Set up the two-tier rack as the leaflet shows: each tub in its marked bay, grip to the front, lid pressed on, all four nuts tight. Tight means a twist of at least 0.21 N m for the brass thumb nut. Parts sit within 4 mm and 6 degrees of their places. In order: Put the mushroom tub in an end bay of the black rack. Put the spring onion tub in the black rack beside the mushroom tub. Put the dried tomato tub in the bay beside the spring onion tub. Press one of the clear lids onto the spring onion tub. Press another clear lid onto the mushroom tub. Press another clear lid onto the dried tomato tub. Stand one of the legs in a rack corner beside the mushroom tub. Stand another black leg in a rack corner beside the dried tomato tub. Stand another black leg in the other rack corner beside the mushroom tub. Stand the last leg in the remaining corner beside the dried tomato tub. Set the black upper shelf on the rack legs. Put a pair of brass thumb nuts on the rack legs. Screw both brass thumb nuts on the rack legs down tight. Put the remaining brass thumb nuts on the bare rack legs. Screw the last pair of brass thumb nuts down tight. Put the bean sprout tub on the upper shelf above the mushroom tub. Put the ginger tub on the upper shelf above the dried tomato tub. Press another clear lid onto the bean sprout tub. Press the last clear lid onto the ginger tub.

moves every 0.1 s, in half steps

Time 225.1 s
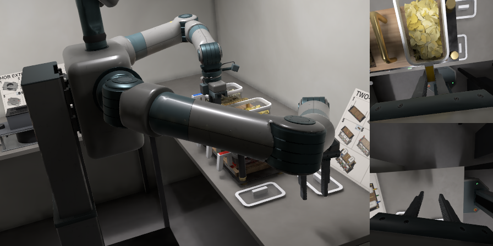C523 R571673503500600500401500490050e540589426 L510649592501600500533500405022e490572673

hold
L498504502498500502536
hold
hold
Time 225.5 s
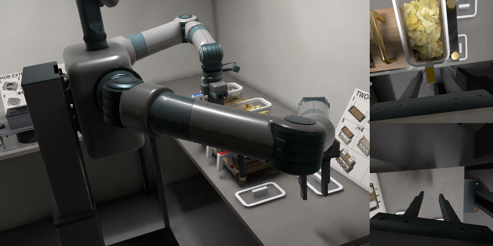C523 R571673503500600500401500490050e540589426 L510649592500600500533500405058e490572674

L496498501
L496484501
L496462501
L498430500
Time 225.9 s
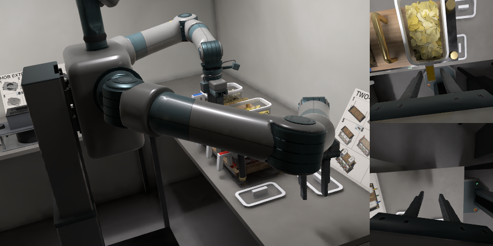C523 R571673503500600500401500490050e539589426 L510646592500600500533500405058e490571674

L498396498e490426500
L508384485
L526394461
L550428431500502500496
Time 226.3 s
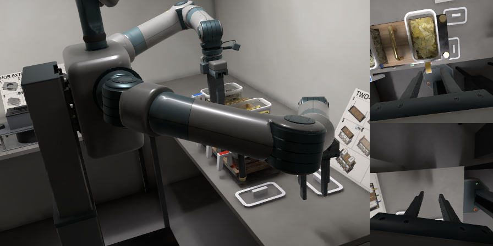C523 R571673503500600500401500490050e539589426 L513628588500600499533499405055e490559672

L574468405
L587506390500502500497
L589536388
L580566396
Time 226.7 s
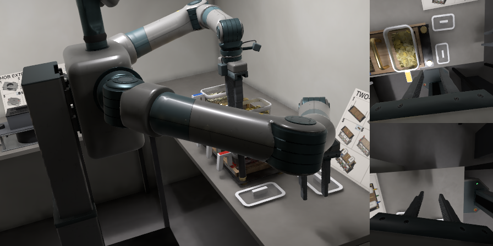C523 R571673503500600500401500490050e540589426 L528629570499600500532500405051e503557654

L568594410e561560405
L553620428e548576423
L544638448499500496500e537588439
L532650462e527598453
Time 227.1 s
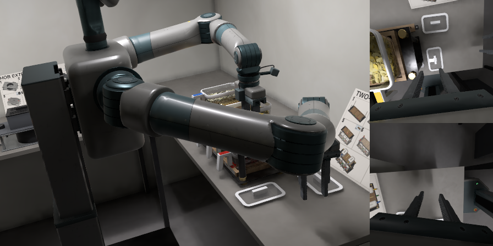C523 R571673503500600500401500490050e540589426 L537649558499600500532501405051e512568639

Re503498504 L522654474e518600463
L511652482
L504650489
L499634496
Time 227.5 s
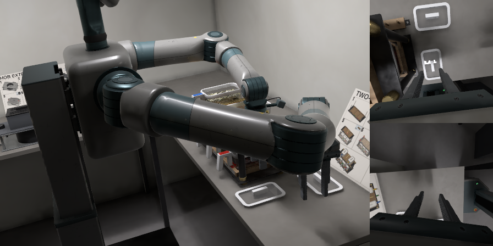C523 R571673503500600500401500490050e540588426 L540675554499600500532500405051e514585633

L497608496
L495572497
hold
hold
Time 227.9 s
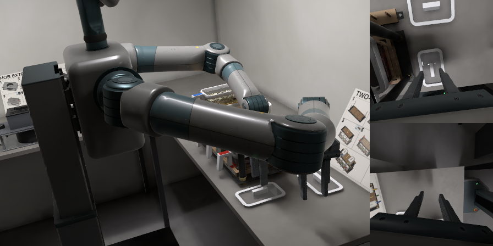C523 R571673503500600500401500490050e540588426 L540687554500600500532500405051e514595631

hold
L498500502
hold
hold
hold
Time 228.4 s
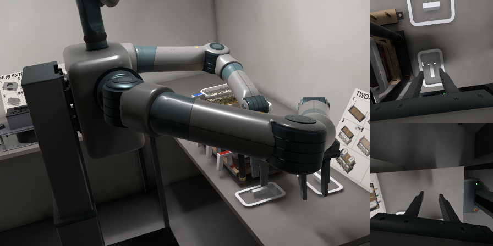C523 R571673503500600500401500490050e540588426 L540687554500600500532500405051e514596631

L494520499e501510492
L493544497
L493562495
L495564497
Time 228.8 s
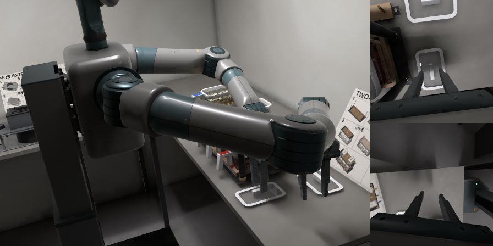C523 R571673503500600500401500490050e540588426 L539694553500600500532500405051e514599630

L496544499500500500500
hold
hold
L496498501500500500460
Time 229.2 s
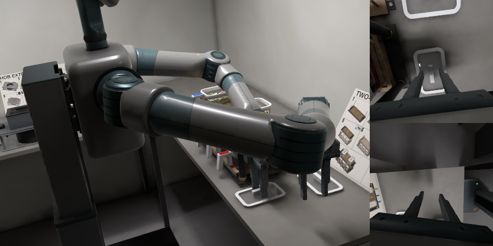C523 R571673503500600500401500490050e540588426 L539699553500600500532500405051e513603629

L496498501500500500460
L498498500500500500460
L498498500500500500487
hold
hold
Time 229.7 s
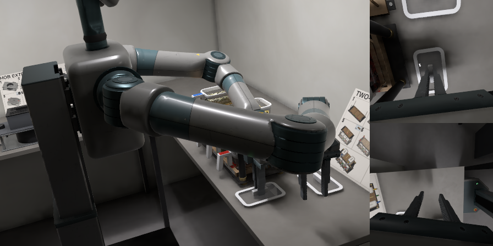C523 R571673503500600500401500490050e540588426 L539699553500600500532500405013e513603629

L498474500
L498444498
L498400498e510436511
L496370499e510414514
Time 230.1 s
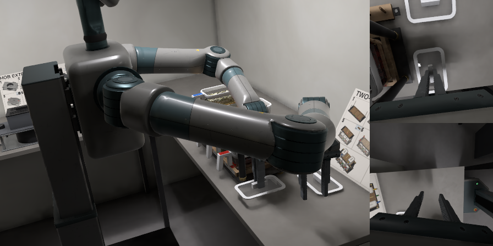C523 R571673503500600500401500490050e540588426 L539691553500600500532500405013e514598630

L496348499e510404511
R499498504 L496340501e506400511
R504502524500498500500 L499338504
R514510550500496500500 L497338509
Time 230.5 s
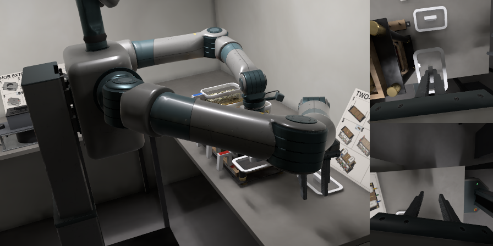C523 R572674505500600500401500489050e540589427 L539662553500600500532500405013e515581632

R526518587500492500500 L493340521
R537526616500490500500 L488344538e480402536
R542530635500488500500 L482358566
R546532644500488498500 L478374591
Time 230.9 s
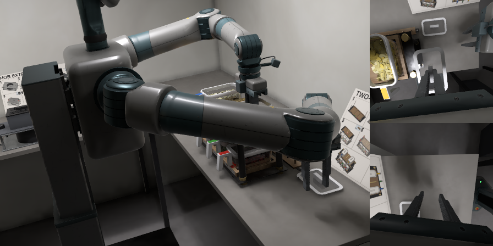C523 R579678523499600500401499483050e549592443 L538636560500600500532500405013e512564639

R548532646500488498500 L474398614
R550532646500488498500 L473418632
R550530644502488498500 L473438644
R545530641502488498500 L472454652
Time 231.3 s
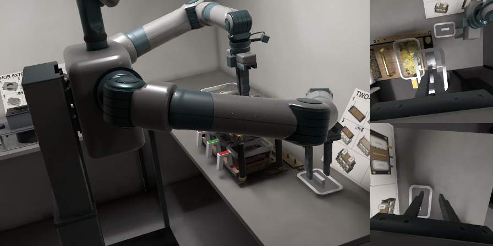C523 R588684548499600499403499477050e556597469 L534622582500600499532499405013e501556657

R538526619502490498500 L471466659e406496617
R527518591502492498500 L467474659e397500614
R515508552 L465478658502498500500
R506502523 L462480654
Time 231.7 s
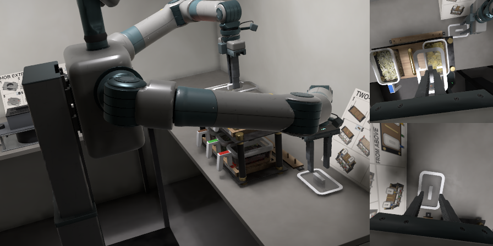C523 R592687563499600500404499473050e556600487 L529618609500600499532499405013e483556677

L464482652
L466486653
R500498498500500498500 L469494655e392520568
L469506655e394524560
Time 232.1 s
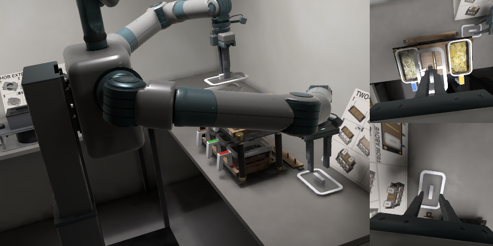C523 R592687563500600500404500472050e556600488 L523617636500600500532499405013e464559692

L469528643e405532550
L470552625e416542542
L477570585
L485574545
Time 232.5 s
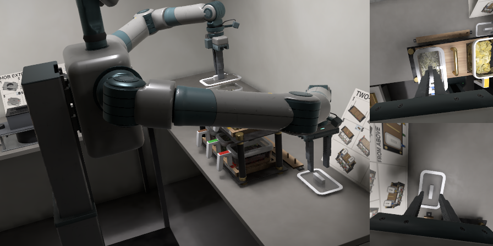C523 R592687564500600500404500472050e556600488 L519626656500600500532499405013e448565700

L494550515
L498524502
hold
hold
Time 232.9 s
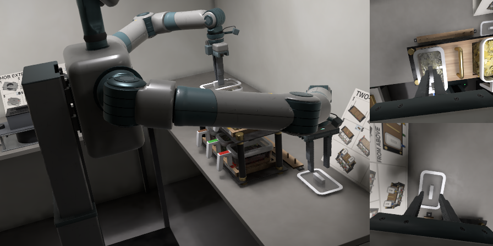C523 R593687563500600500404500472050e556600488 L519631657500600500532500405013e446568701

hold
R498498498
L499498496
hold
hold
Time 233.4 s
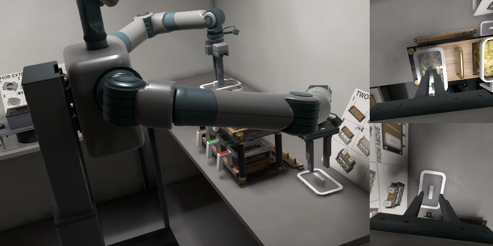C523 R592687563500600500404500472050e556600488 L519631657500600500532500405013e446569701

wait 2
L499496494
hold
L499496494
hold
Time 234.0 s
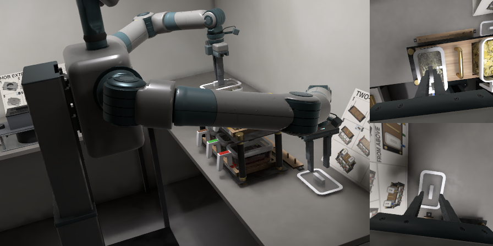C523 R592687563500600500404500472050e556600488 L519631657500600500532500405013e447568701

hold
R502520498 L499500496
R504542497 L502502498498498502500
R501560496 L504510497
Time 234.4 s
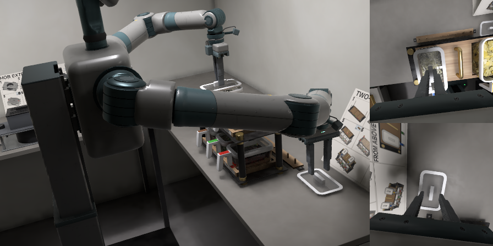C523 R593692563500600500404500472050e556602489 L519631656500600500533500406013e447569701

R499558494500498500460 L502516498
R499540494502498500460 L500520498
R497520496502500500460 L497520496
L497518496
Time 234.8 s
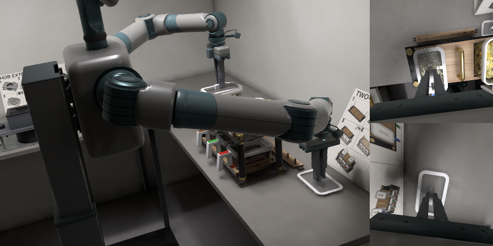C523 R593698563500600500404500472013e555606490 L520634657499600499533500406013e447570701

R497504496500500500500 L499516496
L499516496500500500500
L499514496
L499506496
L500496498
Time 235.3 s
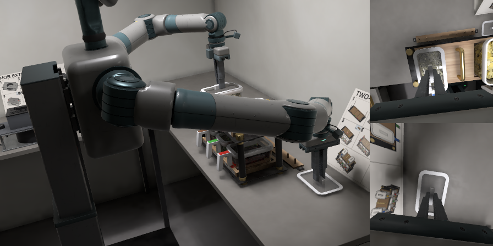C523 R593698563500600500404500472013e555606491 L520634657500600500533500406013e447570701

L500490498
L500486498
hold
L499488496
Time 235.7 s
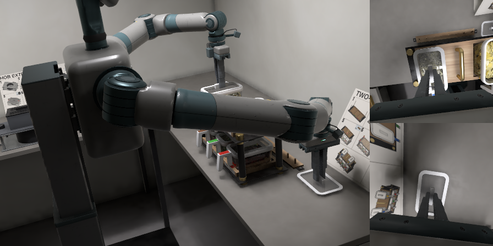C523 R593698563500600500404500472013e555606490 L520633657500600500533500406013e447570701

hold
hold
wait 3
R500480498 L497504496
R500452498 L498510498500500500537
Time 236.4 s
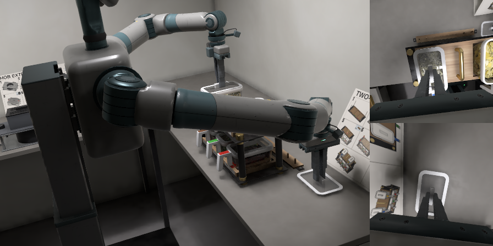C523 R593698563500600500404500472013e555606490 L520633657500600500533500406013e447570701

R500408498 L498510498
R497372496
R497352496
R496346499 L497498496
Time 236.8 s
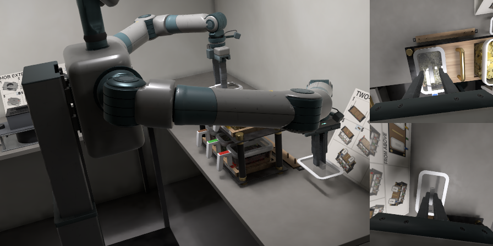C523 R593679563500600500404500472013e557596487 L520635657500600499533500406050e447571701

R496346499
R494344501500498502500 L500496498
R485344507500488500500 L500476498
R474346516500478500500 L498450498e507476495
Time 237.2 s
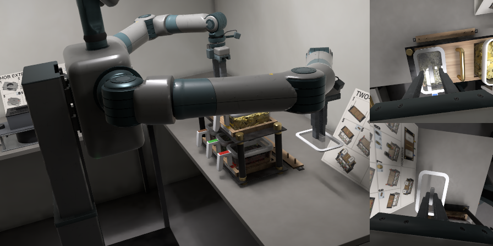C523 R593656563500600500404500471013e558582485 L520635657499600499533500406050e447570701

R454356530500460500500 L493412505e499460496
R436370541498446500500 L486388516e489452498
R414390555498430500500 L473382543e470454503
R399408565498418500500 L459394572
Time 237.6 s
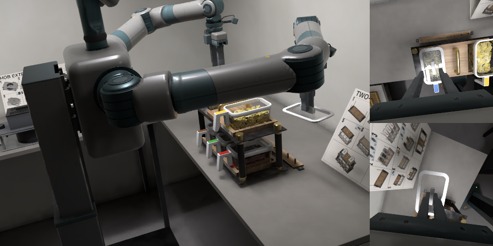C523 R585633569500600500414500449013e558570489 L519620658500600500533500406050e445563701

R393430574500410502500 L444424602
R391446577500408502500 L433450620
R391460577500408502500e488476575 L428468627
R391468577500408500500 L429476621
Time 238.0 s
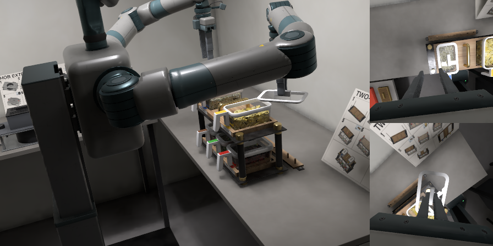C523 R565620583500600500457500410013e557564499 L508607679500600499533499406050e430563704

R391478575500406500500 L441480599
R392490570500408502500 L455486574
R401516565500416502500 L475492543
R414542555500428502500
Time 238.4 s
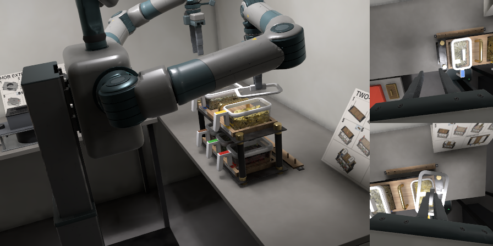C523 R547618596500600499510499401013e554563512 L500605694500600499533499406050e420565706

R441562536500450500500
R466564518502472500500
R488546504
hold
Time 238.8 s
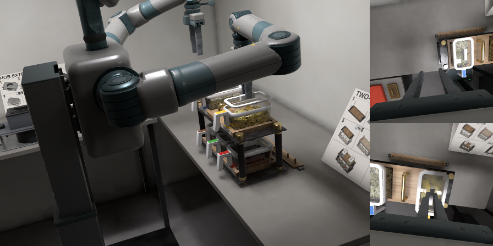C523 R540629602500600500532500405013e553569518 L500605695500600499533500406050e420565706

hold
R497498496500500500500
hold
hold
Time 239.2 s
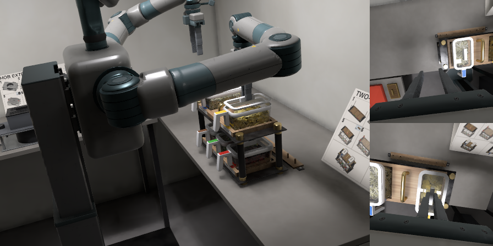C523 R539629602500600500533500405013e553570518 L499605695500600500533500406050e420565706

hold
hold
R497500496
R497504496
R497510496
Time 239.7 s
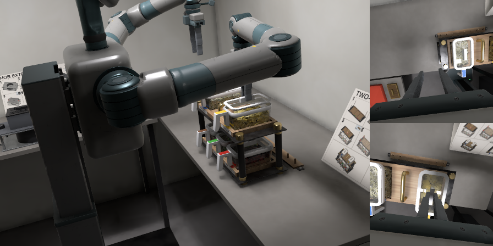C523 R539630602500600500533500405013e553570518 L500605694500600500533500406050e420565706

R497514496
R497518496
R497520494
R497520496
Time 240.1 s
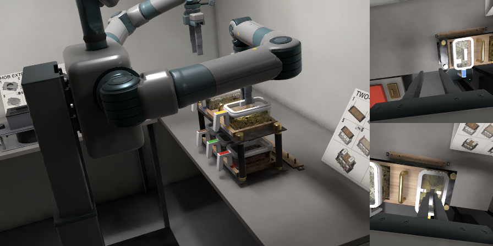C523 R539633601500600500533500405013e554572518 L500605695500600499533500406050e420565706

R499516496
R499516496
R499514496
R499506496
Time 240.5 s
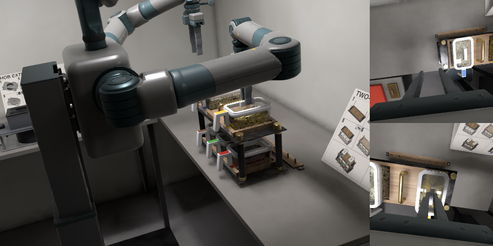C523 R539633602500600500533500405013e554572518 L499605694500600500533500406050e420565706

R499496496
R499490496
R499484496
hold
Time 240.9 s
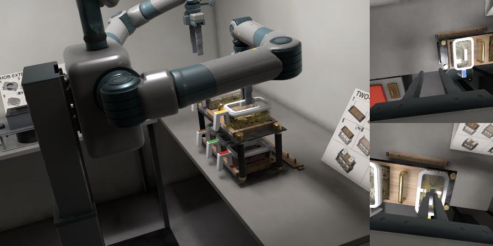C523 R539633601500600500533500405013e554572518 L500605695499600499533500406050e420565706

R497486496
hold
hold
hold
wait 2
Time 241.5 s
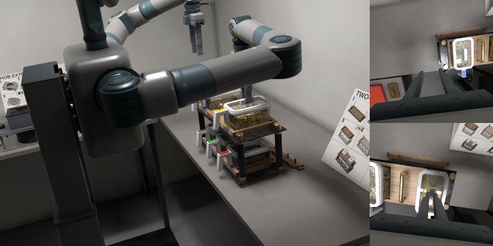C523 R539632601500600500533500405013e554571518 L500605695500600499533500406050e420565706

R495498497
R493500497 L497496496
R493506497
R495508497500500500537
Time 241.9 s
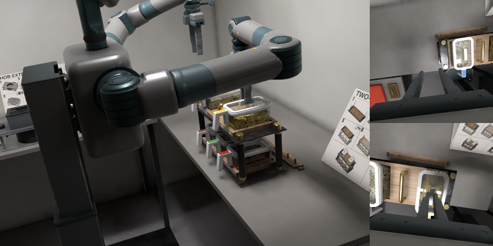C523 R539633601500600500533500405013e554571518 L500605695500600500533500406050e420565706

R497506496
hold
hold
R500496498
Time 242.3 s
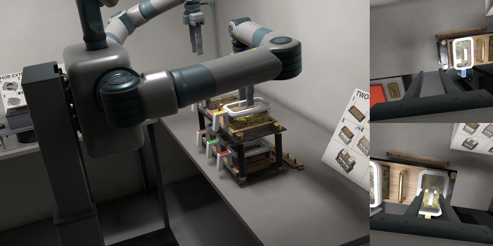C523 R539633601500600500533500405050e554572518 L499605694500600500533500406050e420565706

R498478498
R497454496
R500418486
R503392467
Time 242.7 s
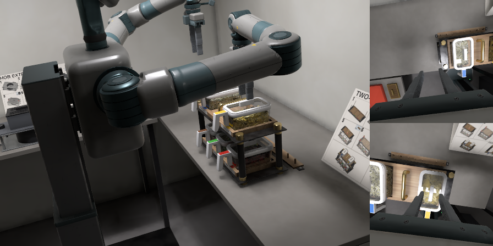C523 R539625600500600500533500405050e553568517 L500605695500600499533500406050e420565706

R510386436
R515400404e508426416
R518428377e510430387
R522450361e510450373
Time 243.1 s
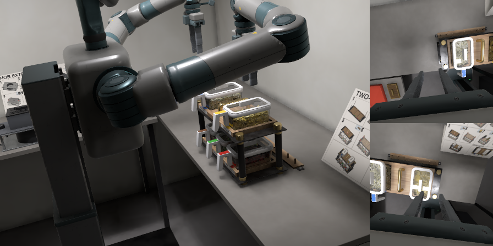C523 R541609585501600500533500405050e555556504 L500605694500600499533500406050e420565706

R523470356e509480367
R522482363e505498371
R517486384
R510488411
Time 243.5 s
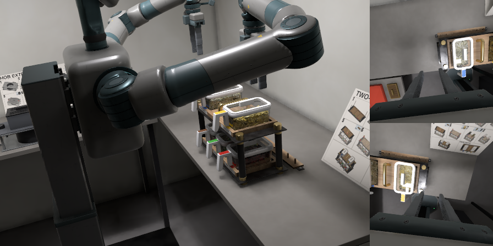C523 R545605563501600501533501405050e555553482 L500605694500600499533500406050e420565706

R503492447
hold
hold
hold
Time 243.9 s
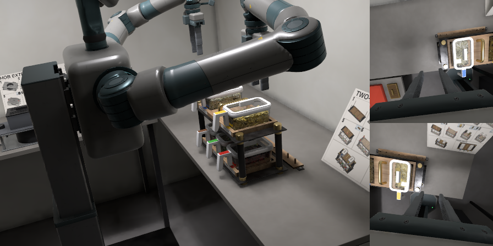C523 R545605559500600500533500405050e555553476 L499605695500600499533500406050e420565706

hold
hold
hold
hold
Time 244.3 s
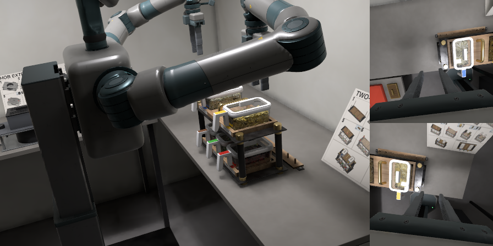C523 R545605559500600500533500405050e555553476 L500605694500600500533500406050e420565706

hold
hold
hold
hold
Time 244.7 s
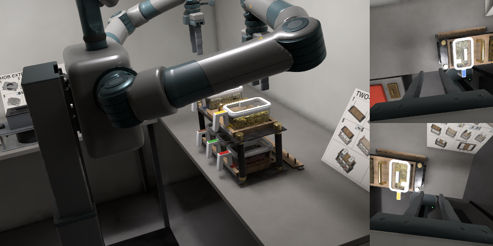C523 R545605559500600500533500405050e555553476 L500605695500600499533500406050e420565706

hold
hold
hold
hold
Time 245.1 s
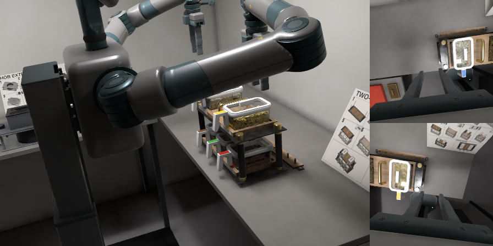C523 R545605559500600500533500405050e555553476 L500605694500600500533500406050e420565706

done
